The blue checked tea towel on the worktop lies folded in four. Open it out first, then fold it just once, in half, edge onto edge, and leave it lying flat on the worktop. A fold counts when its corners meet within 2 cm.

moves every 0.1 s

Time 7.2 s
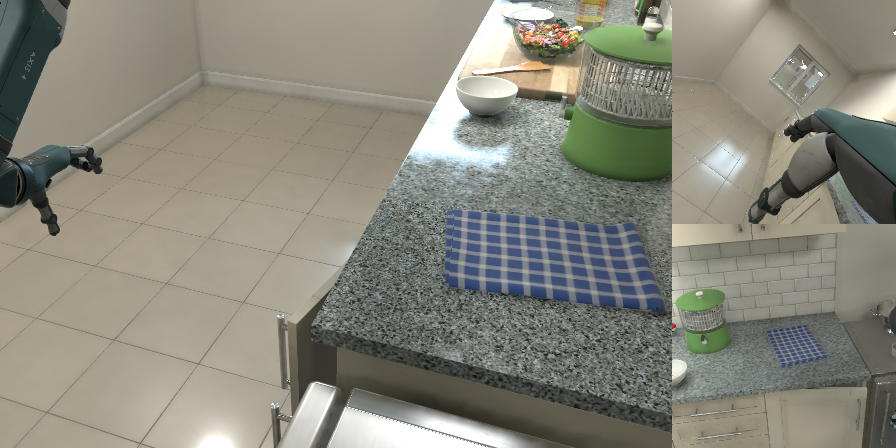C533 R395625459511589545530454583096t515488623i521606624m504606625e402529470

Rt500501500i500499500m500499500
R507495505499501498500t500511501i500488501m500488500
R517488513498502496500t500512501i500486501
R528480522497503493500t500514501i500487500m500488500
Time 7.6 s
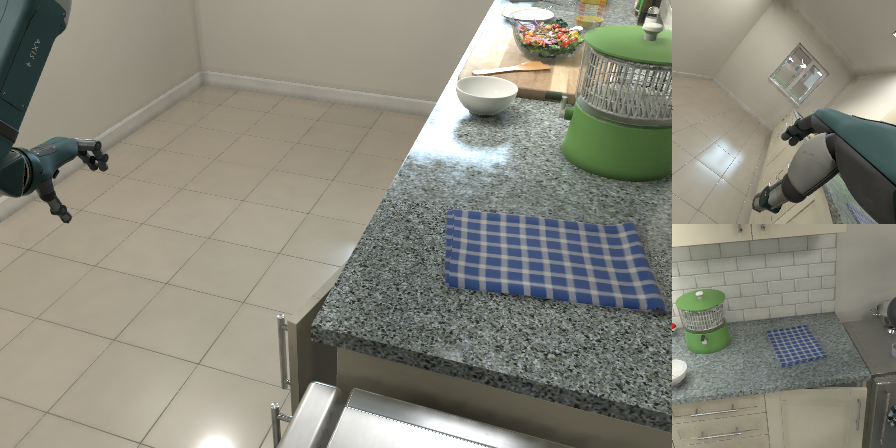C533 R399622462515589543530454584080t515499624i521593625m504595625e405524470

R535475528496503491500t500506501i500498500m500499500
R539472531495502490500t501520500i500489501m500493500
R540470532495502490500t500506500i500495500m500498500
R541470529495502491500t501518499i500486500m500493500
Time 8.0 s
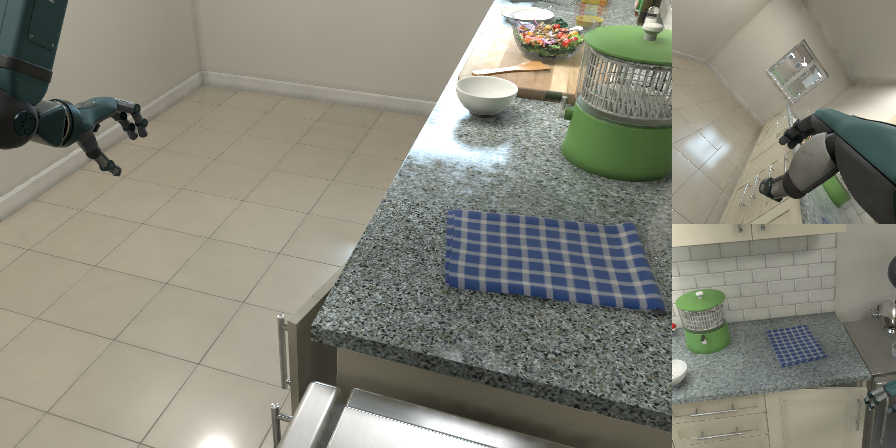C533 R415611475529588537526456586059t516513625i521584626m504590625e412500466

R543470526494502491500t499493499i500504499m500498500
R547471522494503491500
R550472516494504491500
R551473508494505492500t500495500
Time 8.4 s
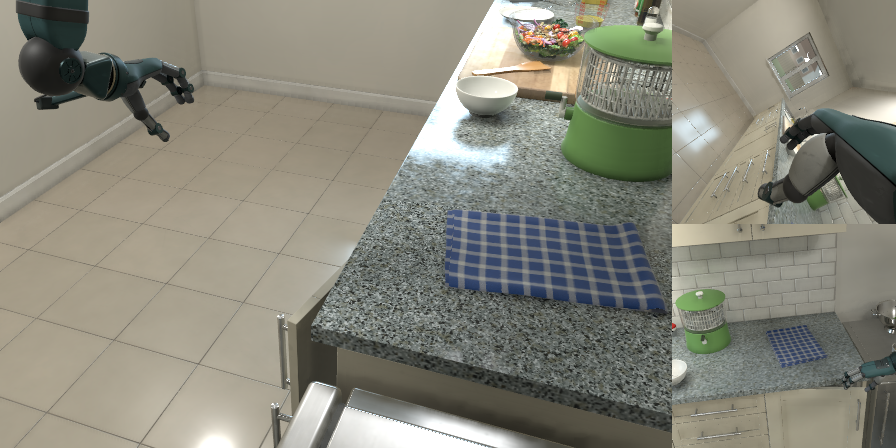C533 R435599483541587528525460588066t515507624i521588625m504588625e417479456

R551473501494506493500
R551474493495507493500
R553477488495507493500
R553480485495507494500
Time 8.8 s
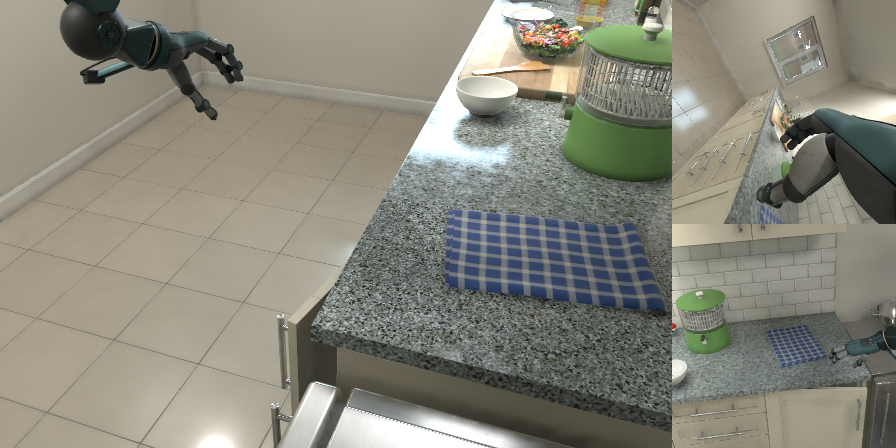C533 R456589480551584517529464589067t515506624i521588625m504588625e422466444

R552480484494507494500
R552479484494507495500
R552478485494506495500
R553478485494506495500
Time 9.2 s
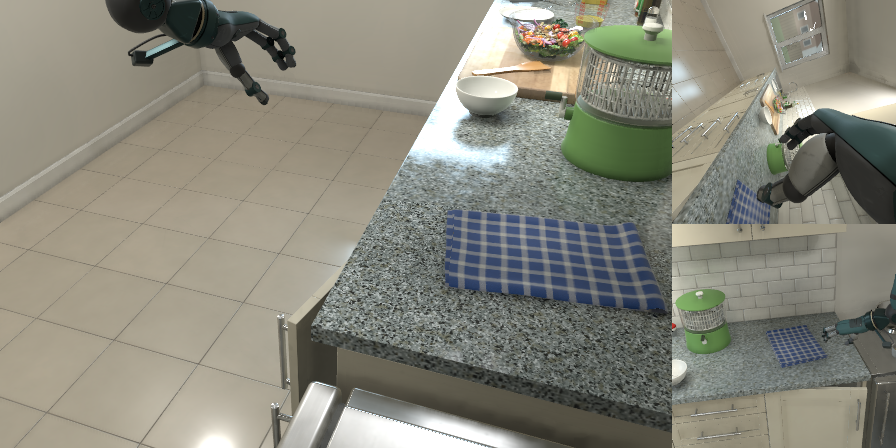C533 R477581474558581505535469589067t515506624i521588625m504588625e425459433

R554479484494506495500
R555479484494505495500
R555478486494505495500
R555477487494504496500
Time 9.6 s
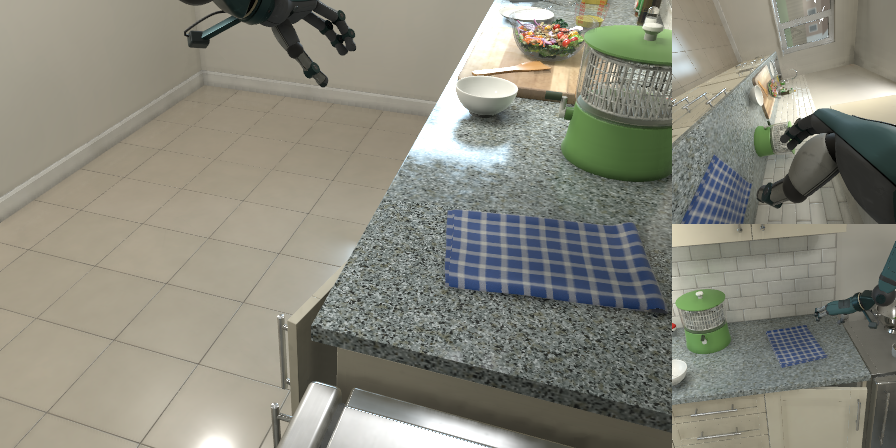C533 R499572468563577495539474588067t515506624i521588625m504588625e428456425

R555478487493504496500
R554478485493503496500
R553479484493503496500
R552478483493503496500
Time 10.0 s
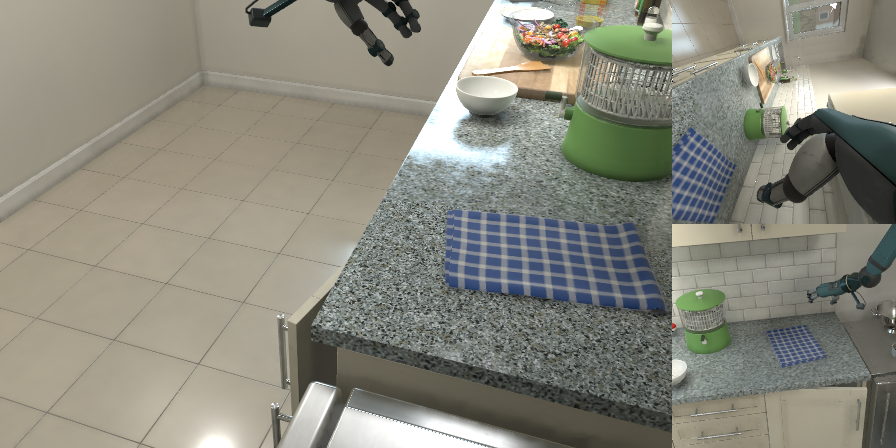C533 R521563462566573484542481589067t515506624i521588625m504588625e431456419

R552478484493502497500
R551478486493502497500
R552479487494501497500
R552480487494501497500
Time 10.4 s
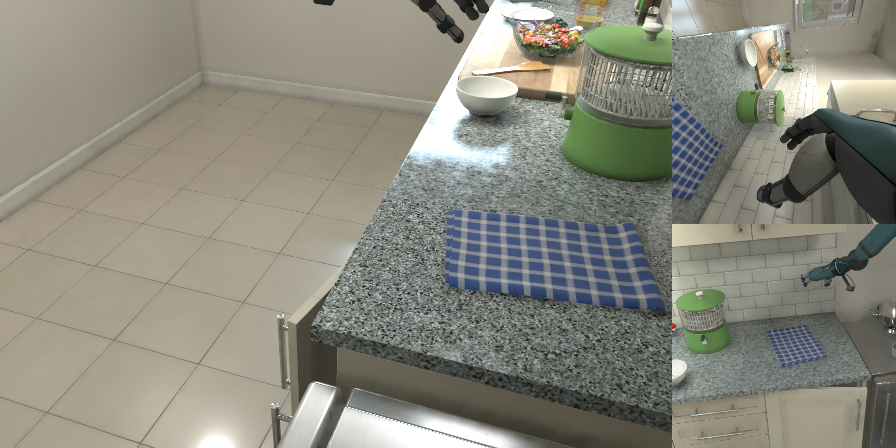C533 R543554456569569476544488589067t515506624i521588625m504588625e436459416

R551479486493501497500
R545481487494501497500
R536484489495500498500
R523489493497500498500
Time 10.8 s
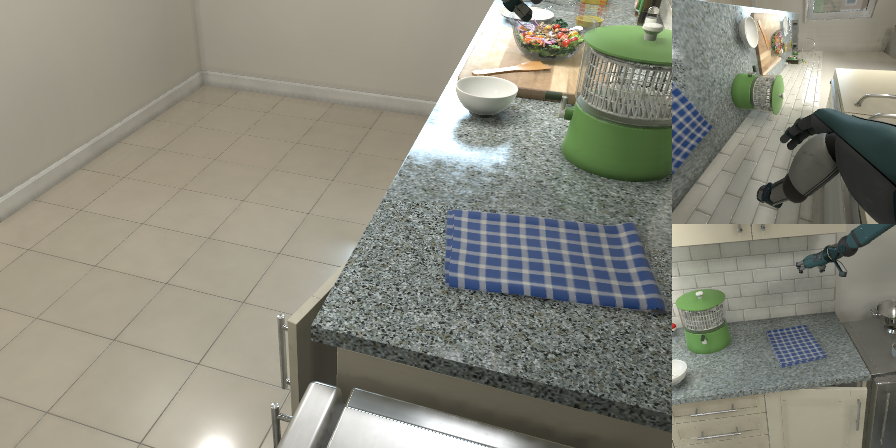C533 R560547451570564470544494590067t515506624i521588625m504588625e442465414

R510494497
hold
R499500500500500500500
hold
R500500500
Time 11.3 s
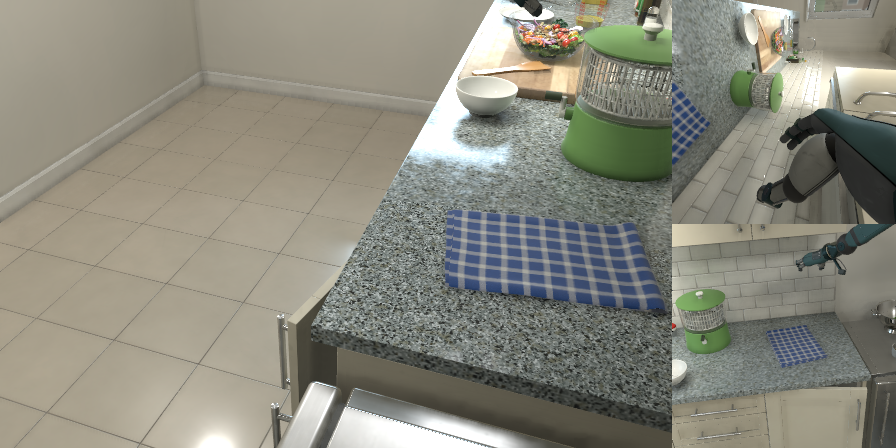C533 R561546450571564469544494590067t515506624i521588625m504588625e443466413

R500501500
R500503500e500503500
R499507500e500508500
R500511500e499512500
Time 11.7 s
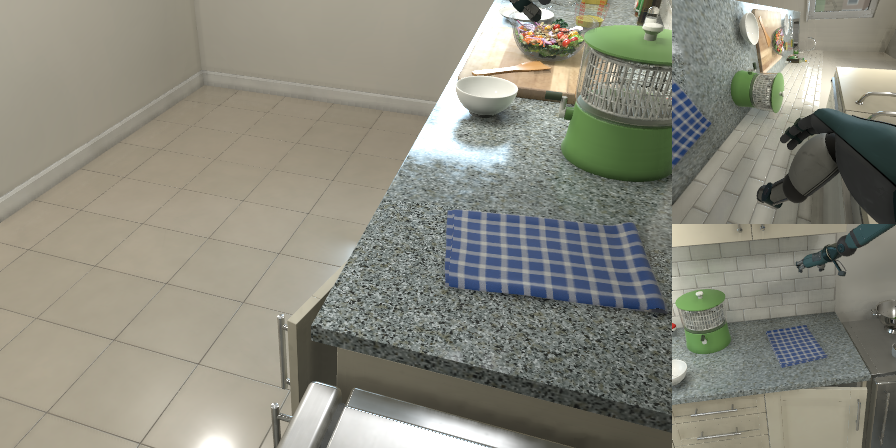C533 R561548450571564469544494590067t515506624i521588625m504588625e443467413

R500515500e500515500
R500519500e500518500
R500522500e500521500
R500525500e501524500
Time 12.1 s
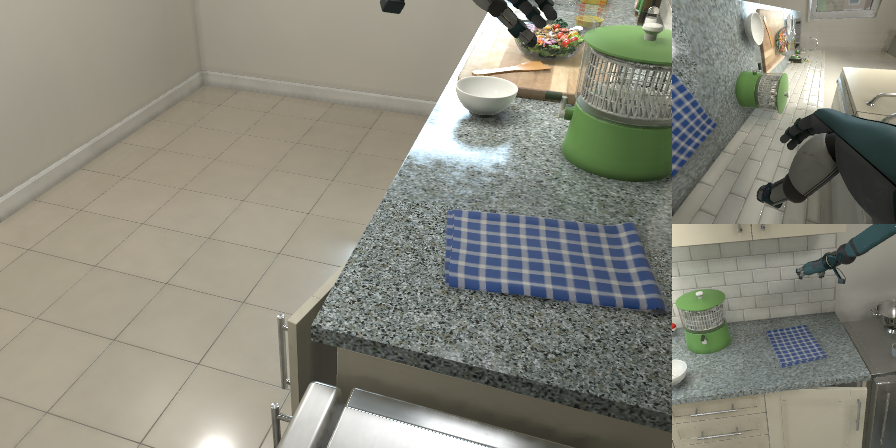C533 R561556450571564469544494590067t515506624i521588625m504588625e443474414

R500526500e501524500
R500526500e501524500
R500523500e500522500
R500521500e500521500
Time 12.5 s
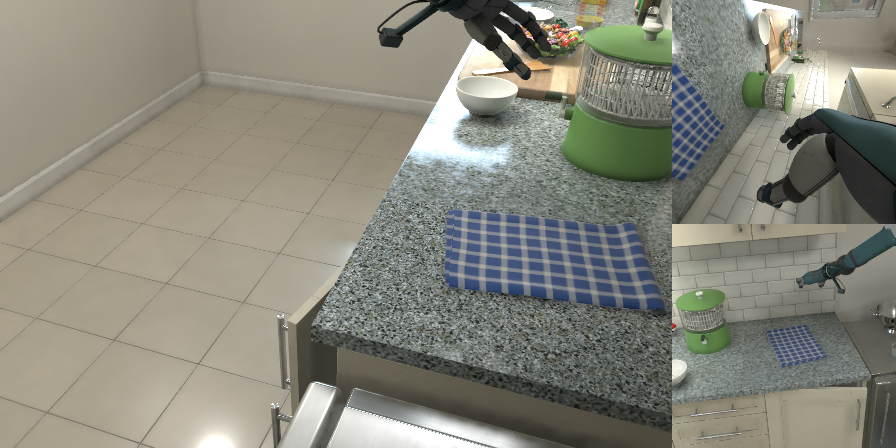C533 R561566450571564469544494590067t515506624i521588625m504588625e443484414

R499521500e500521500
R499522500e500522500
R500521500e499522500
R500521500e500522500
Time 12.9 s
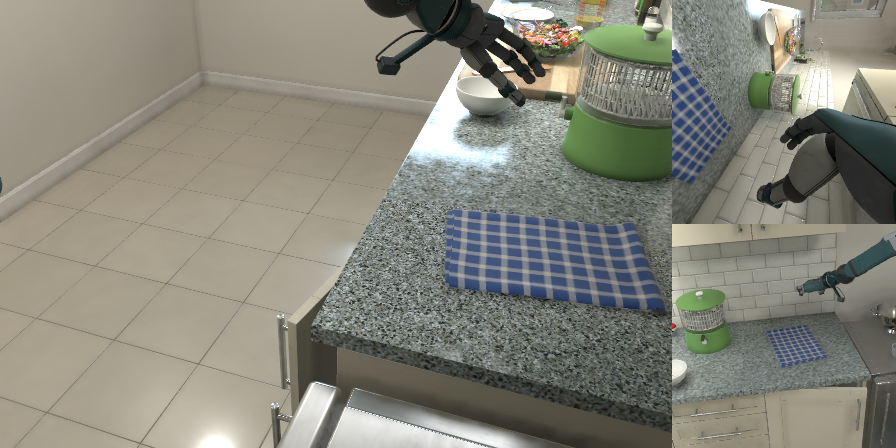C533 R561575450571564469544494590067t515506624i521588625m504588625e443493414

R500520500e500521500
R500522500e500522500
R500522500e500522500
R500521500e500522500
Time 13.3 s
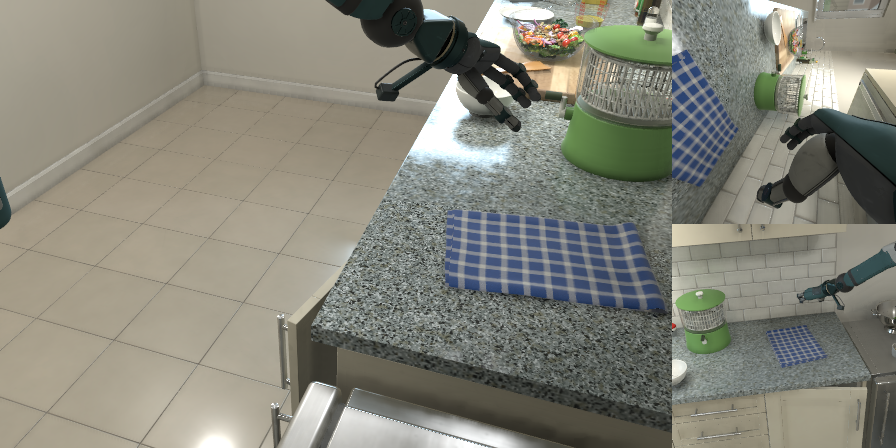C533 R561584450571564469544494590067t515506624i521588625m504588625e443502414

R500522500e500522500
R500522500e500522500
R500522500e500521500
R500520500e500520500
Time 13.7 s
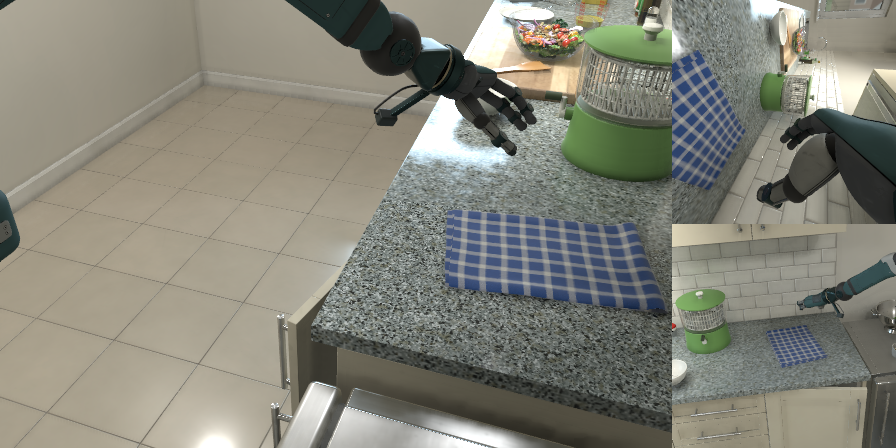C533 R561593450571564469544494590067t515506624i521588625m504588625e443511414

R500520500e500520500
R500520500e500520500
R500520500e500520500
R500520500e500520500
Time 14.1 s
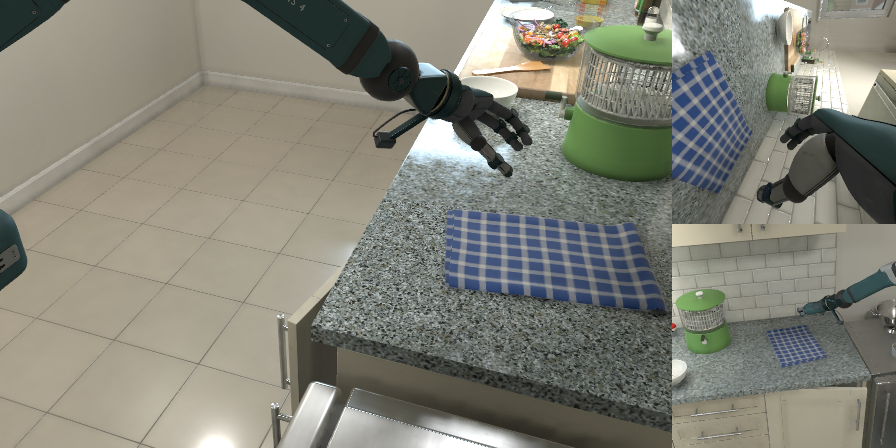C533 R561601450571564469544494590067t515506624i521588625m504588625e443519414

R499520500e500520500
R499520500e499520500
R500520500e500521500
R500520500e500521500
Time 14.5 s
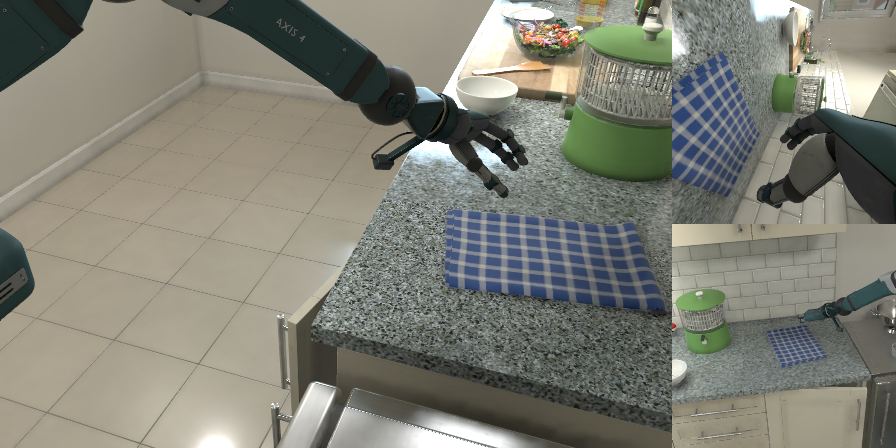C533 R561610450571564469544494590067t515506624i521588625m504588625e443527414

R500521500e500521500
R500521500e500521500
R500521500e500521500
R500521500e500521500
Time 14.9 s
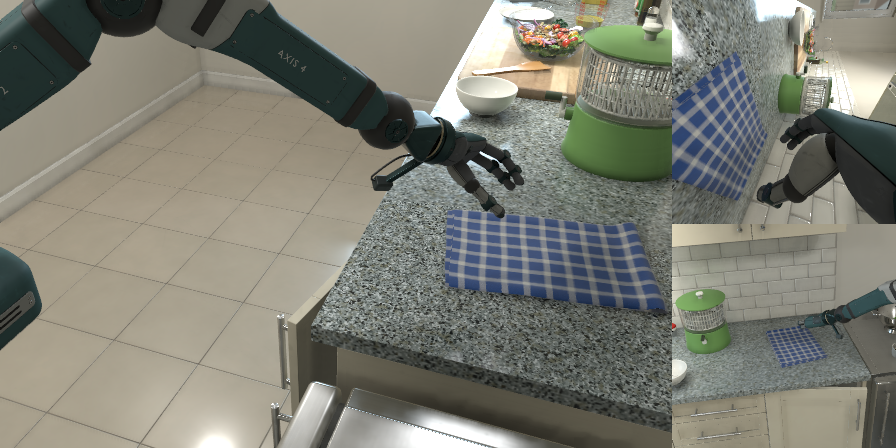C533 R561618450571564469544494590067t515506624i521588625m504588625e443536414

R500520500e500521500
R500520500e500521500
R500520500e500521500
R500521500e500521500
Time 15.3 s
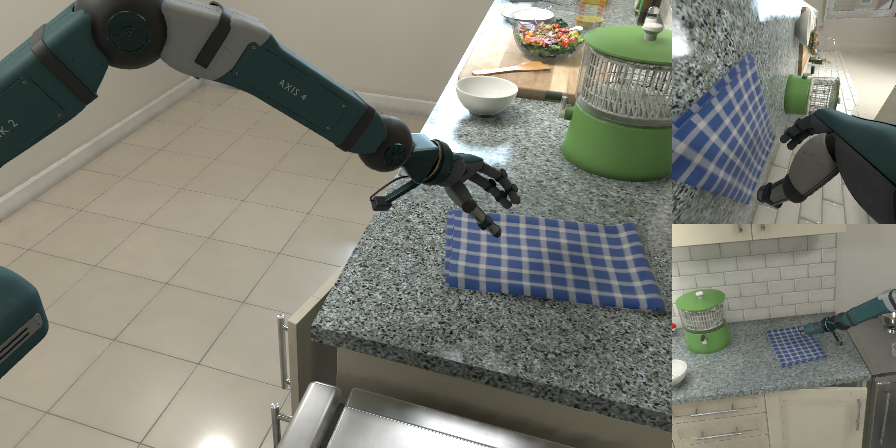C533 R561627450571564469544494590067t515506624i521588625m504588625e443545414

R500519500e499520500
R500515500e498519499
R500511500e498514499
R500508500e499509500
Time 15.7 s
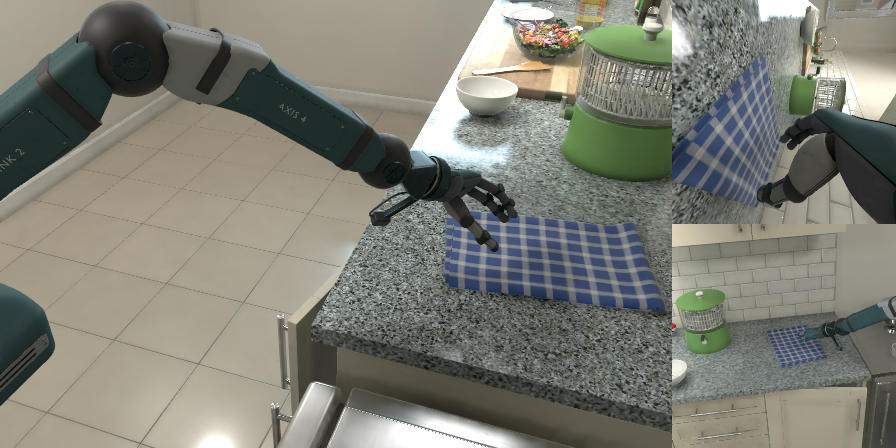C533 R561633450571564469544494590067t515506624i521588625m504588625e443552413

R500504500
hold
hold
R512502504
R526504509
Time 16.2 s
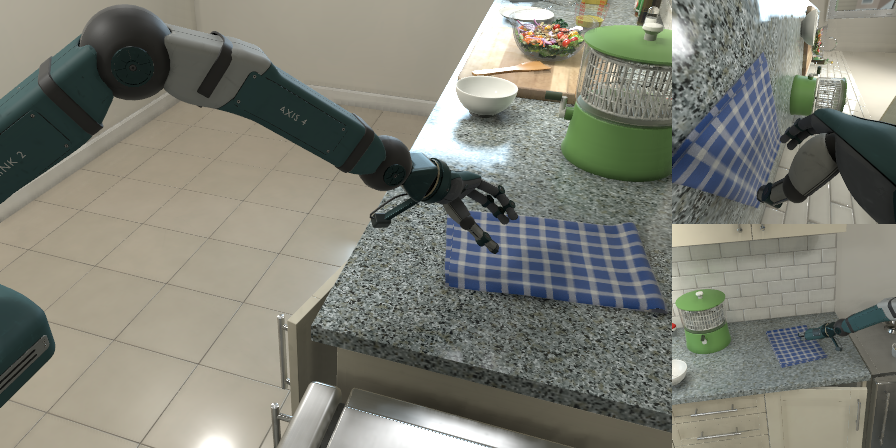C533 R563633451571564469544494590067t515506624i521588625m504588625e444554414

R539506513
R544508515
R539515513
R529523511
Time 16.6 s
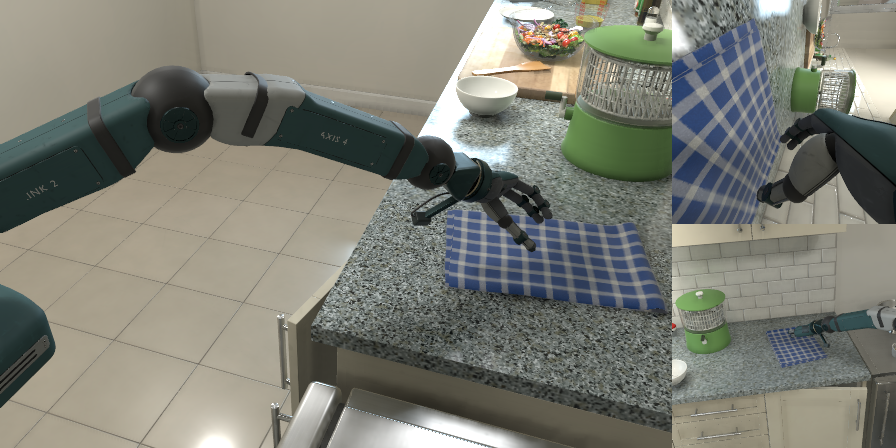C533 R579637456570564469544495589067t515506624i521588625m504588625e453573417

R516526508
R506523505
R501514503
hold
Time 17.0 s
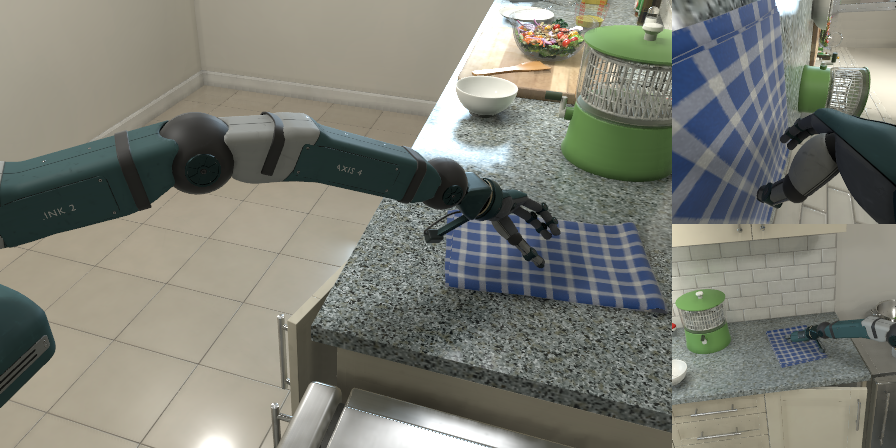C533 R583646458570564469544495590067t515506624i521588625m504588625e456585418

hold
hold
R500503500
R500506500
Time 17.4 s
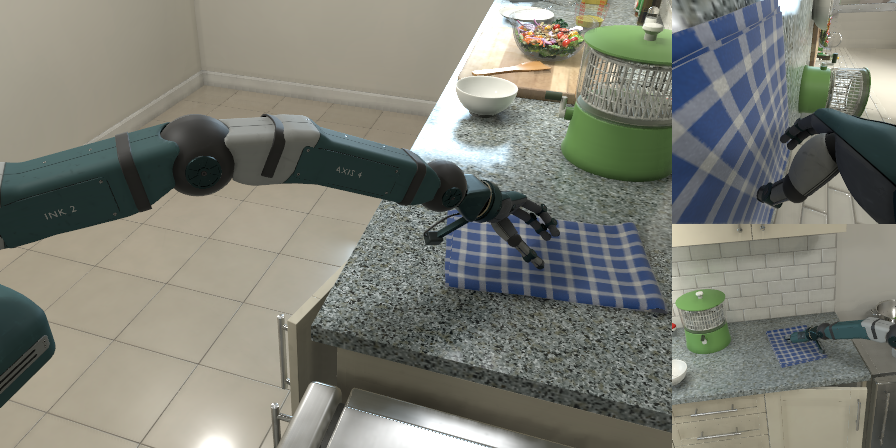C533 R583647458571564469544494590067t515506624i521588625m504588625e456586418

R500507500
R501506499
R501504499
R500502500
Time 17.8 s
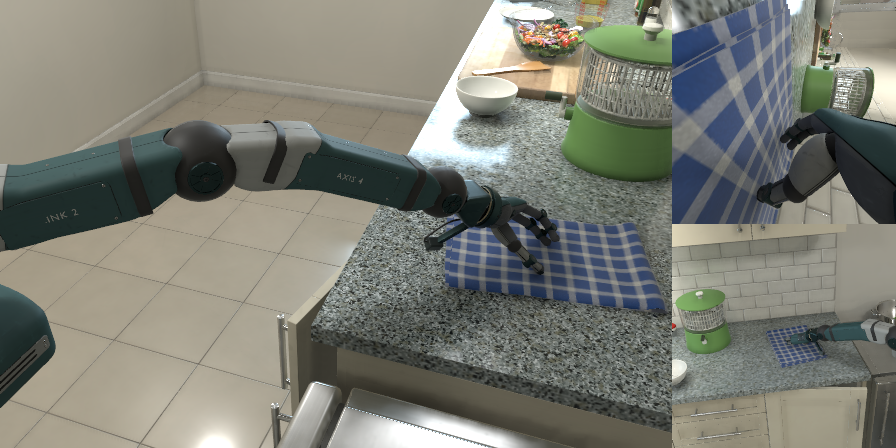C533 R583649458571564469544494590067t515506624i521588625m504588625e457588418

hold
hold
hold
R501502499
hold
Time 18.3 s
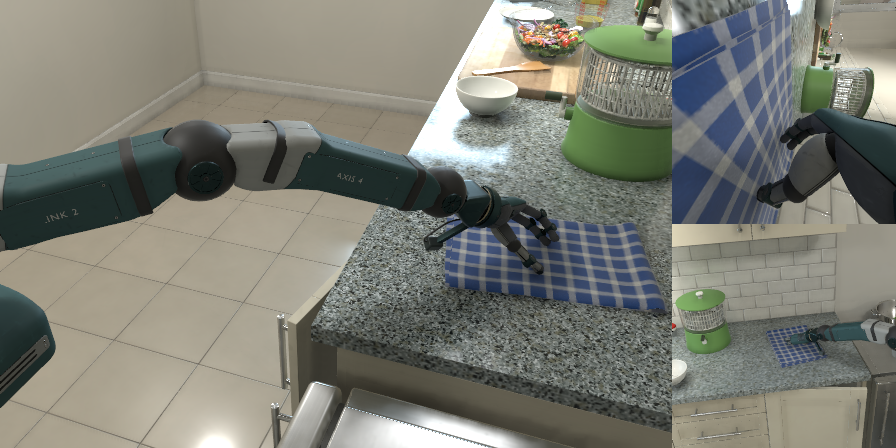C533 R583649458571564469544494590067t515506624i521588625m504588625e457588418

hold
R500501500
hold
Ri500500501
hold
Rt501500500
hold
R501503500
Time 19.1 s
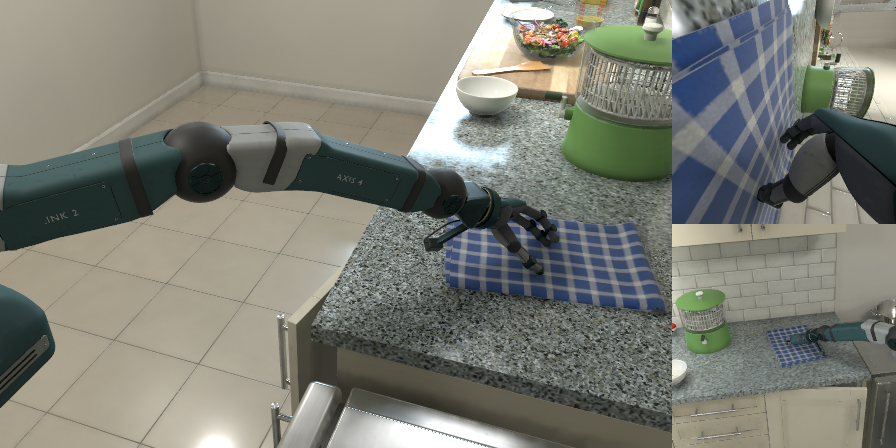C533 R583649458571564469544494590067t515506624i521588626m504588625e457588418

hold
R501503500
Ri501500499
Rt502500500
hold
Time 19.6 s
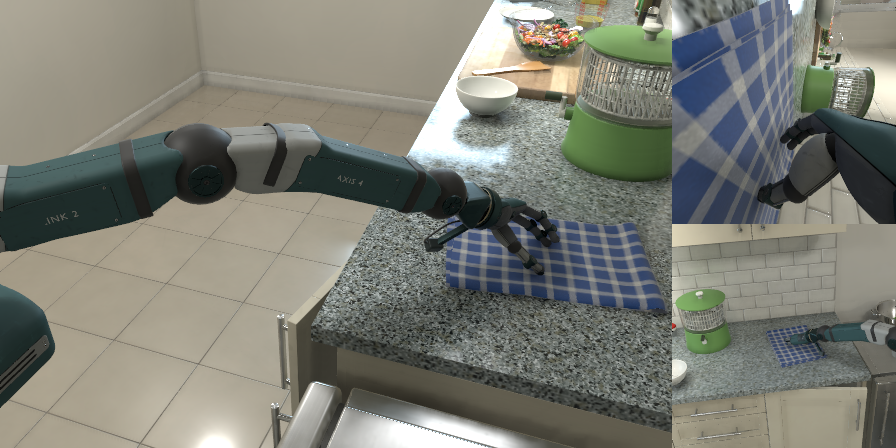C533 R584649458571564469544494590068t514505624i521588625m504588625e457589418

hold
hold
R499502500502502504500t503500500
R497500500504504507500
R496500501505505509500
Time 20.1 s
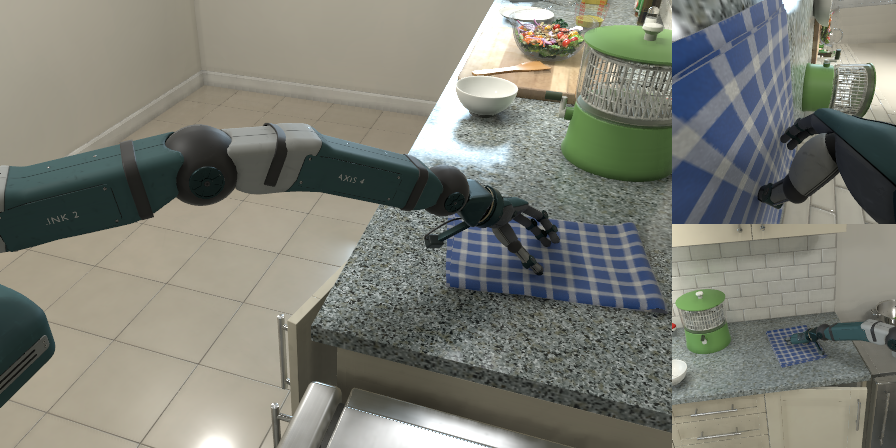C533 R583649458567568469547494588067t514506624i521589625m504588625e457589418

R495499501506505509500i501499501
R495499502506506510500t503499501i500499501
R495499501506506510500
R494499501506506509500
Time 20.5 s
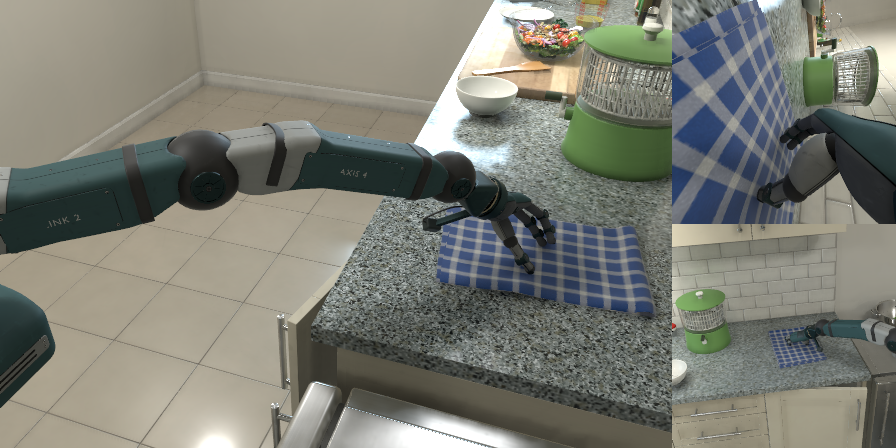C533 R581649458555578470554494584067t514505625i521588626m504588625e457591418

R493499501507507508500
R493499501508507507500t502502500i500499500m500499500
R494499502508508506500t501508500i500496500m500497500
R494499502507507507500t502514500i499492500m500495500
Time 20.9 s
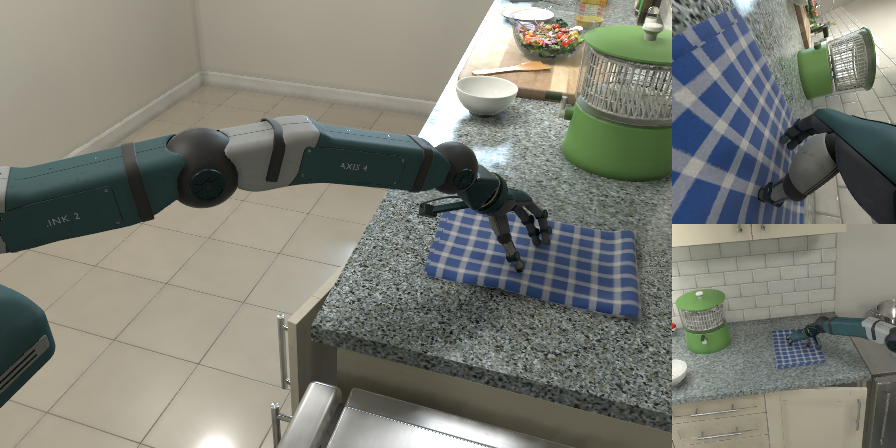C533 R578649459544586474563492577064t514508625i521586626m504587625e457590418

R493500502507507507500t502498500i500502500m500501500
R493500502507508507500t502493500
R492500502507508507500t502489499
R492500502507508507500t503491499
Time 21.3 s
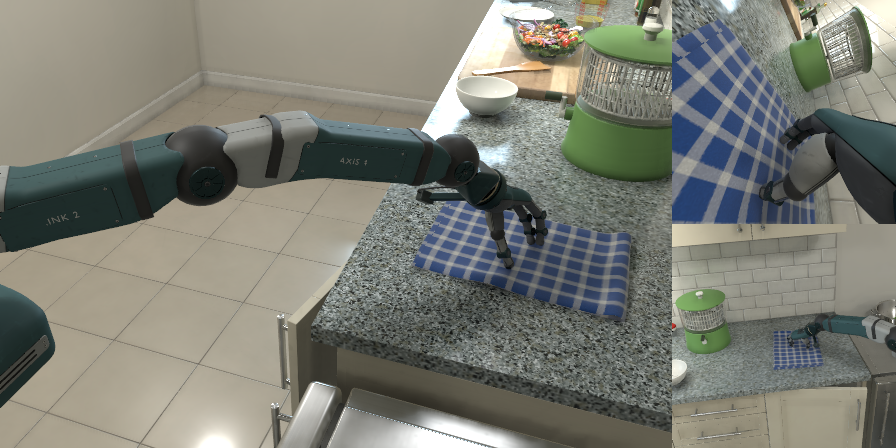C533 R574648459532592478571492569065t513507625i521588626m504587625e457589418

R492501501506508507500
R492501501506508507500t504496500
R492502501506508507500
R492501502506508507500t504499500
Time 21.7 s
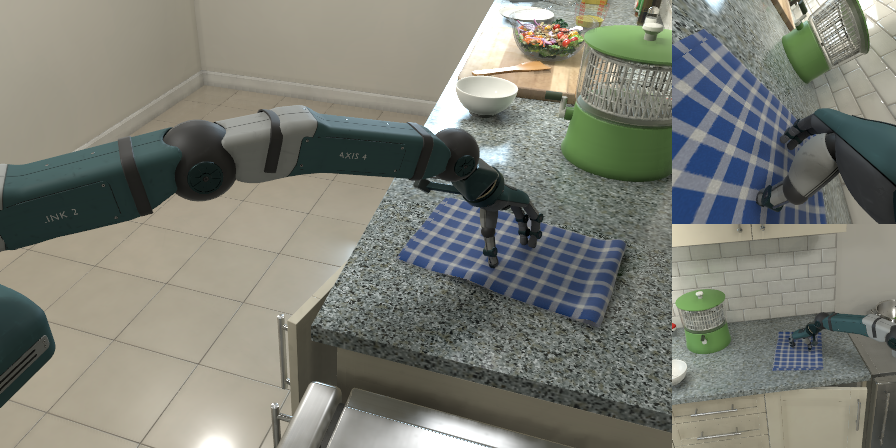C533 R570649460520596483580494560071t514502624i521588626m504588625e457588419

R492501503506508507500t504500500
R492501503506509507500t504501500
R492501503506509506500
R491501503506509506500t503502501
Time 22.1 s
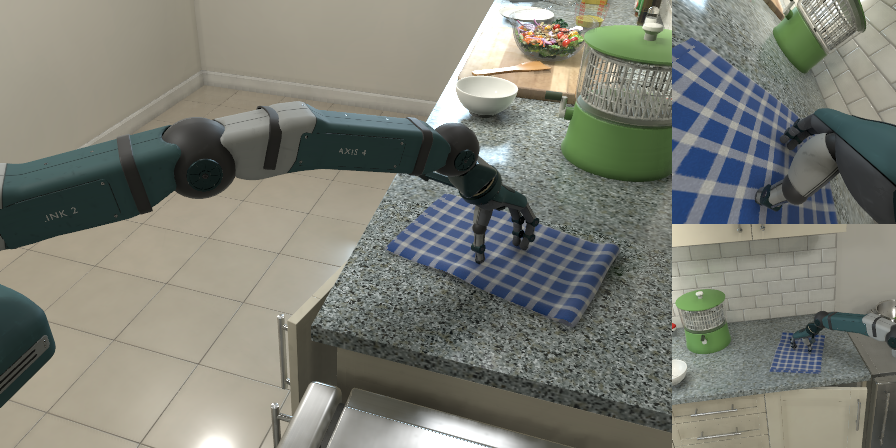C533 R567649461509599489587498550070t516503624i521588626m504588625e456587419

R490501503506509505500
R490501504506509505500t502502501
R491501504507509504500t501502500
R495501505507510503500
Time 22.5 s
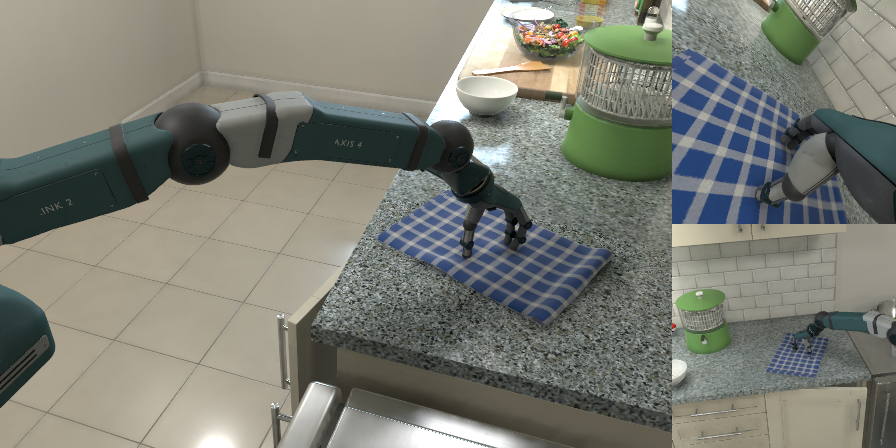C533 R562649463501600497592500538068t517505625i521589626m504588625e455581419

R500501506507510502500t500501500
R505501508507509502500
R508501510508509501500
R509501511508509500500t499501500m500501500
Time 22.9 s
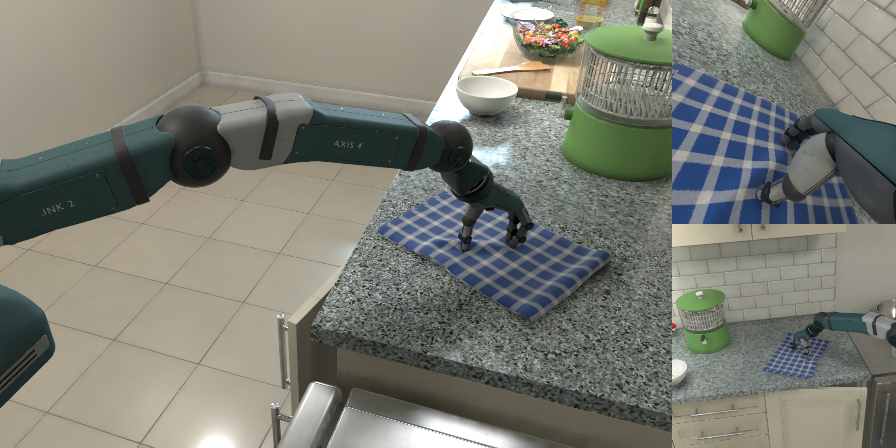C533 R563649466499600508597499525067t516505625i521589626m504587625e455584420

R509502511509509499500m500502500
R508501510509509499500
R508501509509508498500
R509501509509508497500
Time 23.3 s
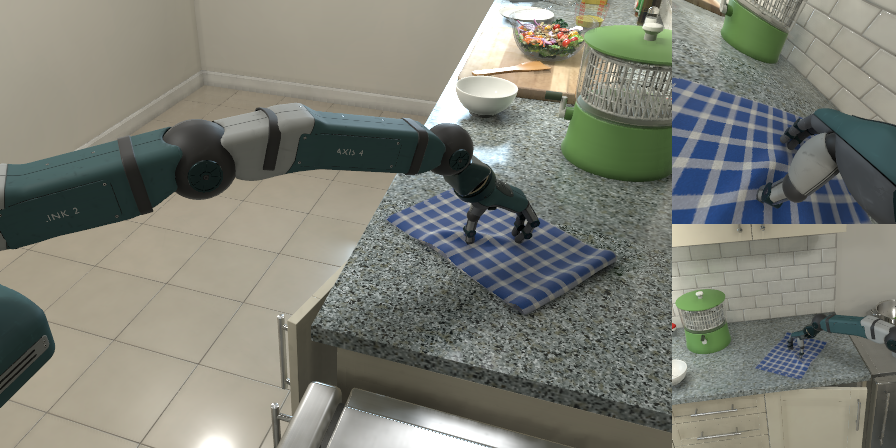C533 R567649470502598520599496513068t515505625i521589626m504588625e456589421

R509501508509508497500
R509501508509508497500
R509501508509508497500t500501499
R508501507510507497500
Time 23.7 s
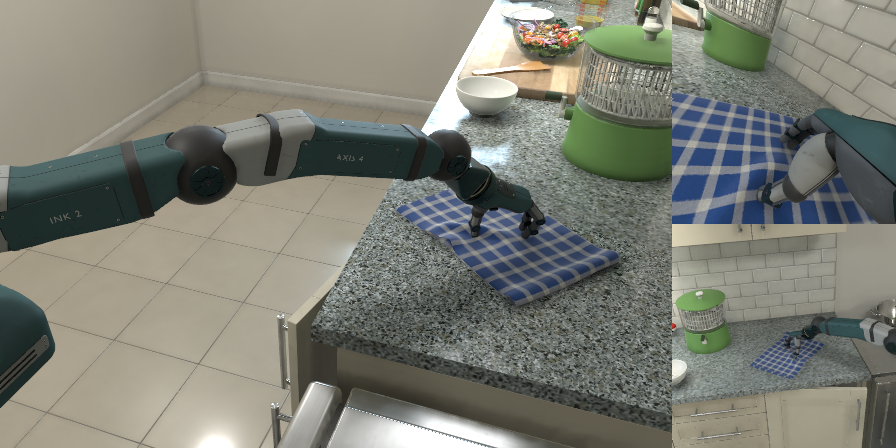C533 R570649474507595532600492501068t515505624i521589626m504589625e456591421

R508502506510507497500
R508502505510507497500t500501500m500499500
R509502505510507497500
R509501505510507496500t500501501
